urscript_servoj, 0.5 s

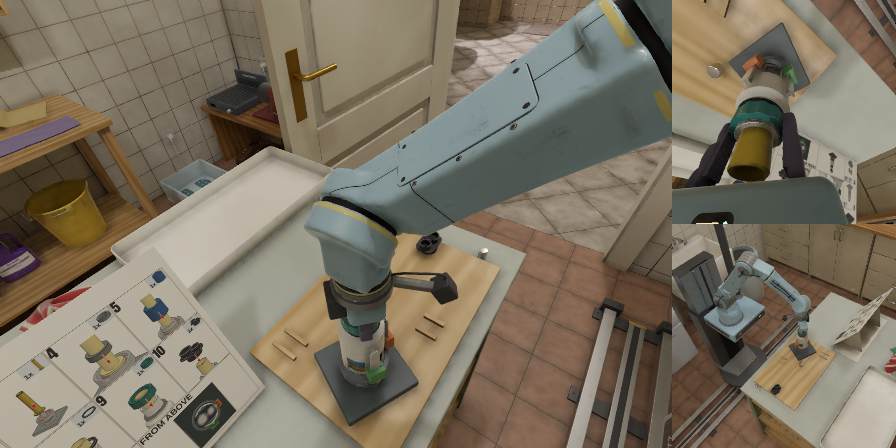R joints -6 32 10 101 -22 56 -44, 558 115 191, 0 0 -100, -74 67 0, 53. Torso joints 555. Camera 411 306 603, 50 -54 -68, -79 -61 -9
servoj([-0.1042, 0.5573, 0.1699, 1.7564, -0.3770, 0.9788, -0.7639])
rq_move(66)
set_torso([0.555])

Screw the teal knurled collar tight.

servoj([-0.1565, 0.5673, 0.1063, 1.7346, -0.3345, 0.9858, -0.5484])
rq_move(100)
